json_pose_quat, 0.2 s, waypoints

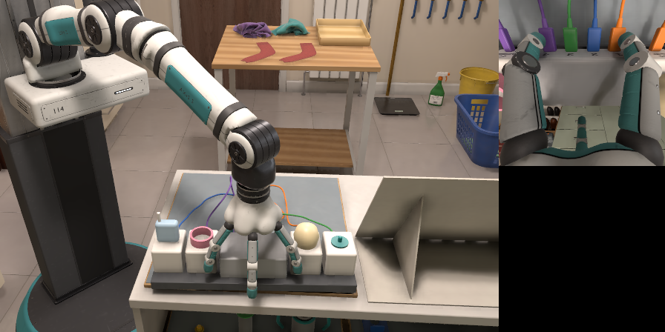R 787 50 922, 0 0 -100, 99 -13 0, 158, tips 0 -89 147, 85 -27 147, 52 72 147, -52 72 147, -85 -27 147. Base. Camera 1299 -414 1560, -64 56 -53, 67 75 0
{"arm": {"position": [0.787, 0.050, 0.922], "rotation": [0.002, -0.752, -0.659, 0.001], "gripper": 0.158, "thumb": [0.000, -0.089, 0.147], "index": [0.085, -0.027, 0.147], "middle": [0.052, 0.072, 0.147], "ring": [-0.052, 0.072, 0.147], "little": [-0.085, -0.027, 0.147]}, "base": [0.000, 0.000, 0.000]}

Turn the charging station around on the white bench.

{"arm": {"position": [0.787, 0.050, 0.921], "rotation": [-0.002, -0.750, -0.661, 0.000], "gripper": 0.148, "thumb": [0.000, -0.082, 0.146], "index": [0.077, -0.025, 0.146], "middle": [0.047, 0.065, 0.147], "ring": [-0.048, 0.066, 0.146], "little": [-0.077, -0.025, 0.147]}, "base": [0.000, 0.000, -0.001]}
